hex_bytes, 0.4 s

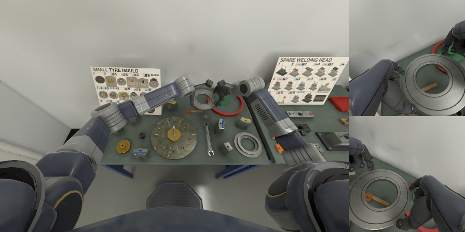R 233 530 481, -26 97 0, 1 0 100, 53, tips 11 1 124, 11 93 125, 6 45 63, -10 43 56, -22 42 51. L 104 532 483, 26 96 1, 2 0 -100, 54, tips 8 0 124, 12 -93 125, 6 -45 63, -10 -43 56, -22 -41 50. Base. Head 0 56. Camera 703, 0 83 56, 100 0 0

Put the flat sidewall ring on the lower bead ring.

B3250E8987F480D8109BC7AB80780080C8097F8800800800800800800800800800510AED6D2800800800982800800800800800800800800800800800800800800800800800800800800
